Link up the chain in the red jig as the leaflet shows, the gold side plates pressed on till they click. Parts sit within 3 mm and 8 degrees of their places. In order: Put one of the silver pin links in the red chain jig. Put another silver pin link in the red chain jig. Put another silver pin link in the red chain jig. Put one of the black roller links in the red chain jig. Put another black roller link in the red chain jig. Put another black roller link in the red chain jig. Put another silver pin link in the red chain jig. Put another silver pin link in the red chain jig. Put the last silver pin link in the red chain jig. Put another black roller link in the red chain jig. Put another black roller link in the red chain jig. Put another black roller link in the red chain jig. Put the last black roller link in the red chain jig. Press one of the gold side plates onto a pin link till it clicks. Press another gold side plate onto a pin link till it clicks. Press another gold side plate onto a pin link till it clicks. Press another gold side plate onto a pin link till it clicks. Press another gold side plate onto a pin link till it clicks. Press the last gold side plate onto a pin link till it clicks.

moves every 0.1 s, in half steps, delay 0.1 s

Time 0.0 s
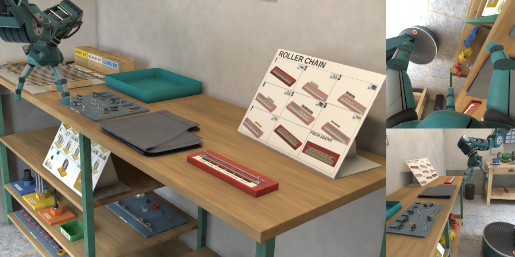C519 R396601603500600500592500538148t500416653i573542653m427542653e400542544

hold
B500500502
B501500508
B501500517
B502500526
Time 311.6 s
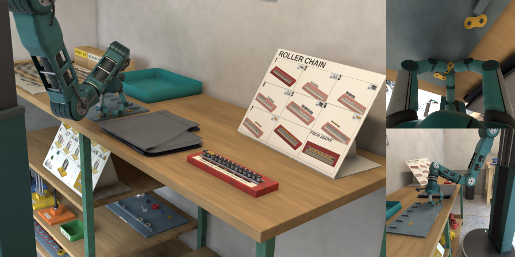C519 R429636663500600500562500421016t500484636i514508636m486508636e413605595

R503478500i498499499
R506470494500502500500
R521450478500512500500
R539436457500524500500
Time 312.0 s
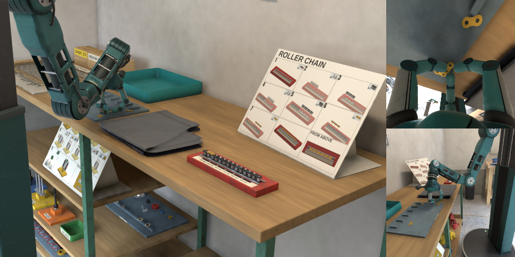C519 R429633663500600500561500421016t500483636i513508636m487508636e414605596

R556454435500532500500
R570484421499536501500
R576500415499538501500
R577502413499536499500
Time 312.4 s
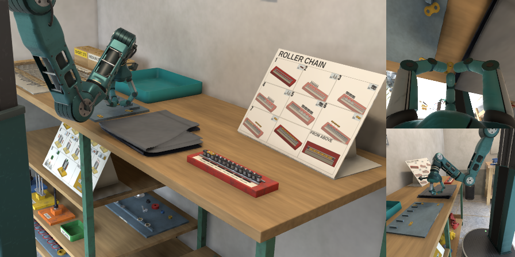C519 R440624651500600501543501410016t500483636i513508636m487508636e418606591

R576500415499536499500
R576500415499538499500
R576500415499538499500
R577502413499536499500
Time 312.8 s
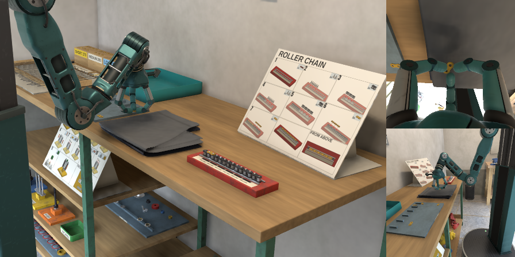C519 R456624633500600501518501402016t500483636i513508636m487508636e420607582

R577502413499536499500
R576500415497538500500t500503499i499498499m500499500
R576500415497538500500i499498499m500499500
R576500415499536499500i499498499m500499500
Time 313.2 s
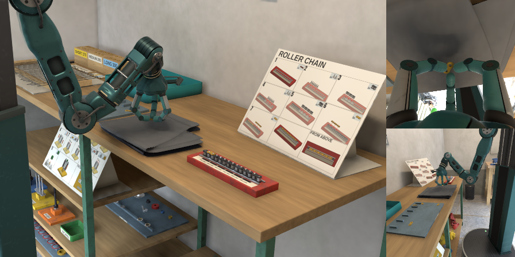C519 R472624615499600501491501400016t500483636i513508636m487508636e424607576

R576500415499536499500i499498499m500498500
R579500415499538499500i499498499m500498500
R577500413499538499500i499498499m500498500
R576500415499536499500i499498499m500498500
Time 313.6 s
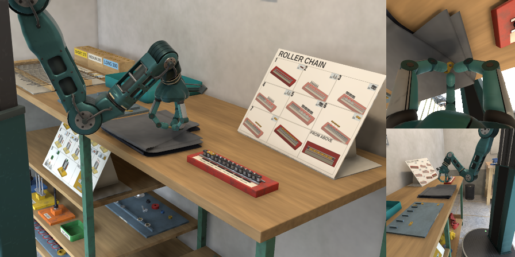C519 R488624597499600501464500407016t500484637i513508636m486508636e430606571

R574500416499536499500i499498499m500498499
R576500415499536499500i499498499m500498499
R576504415499538499500i499498499m500498499
R574508416499538499500i499498499m500498500
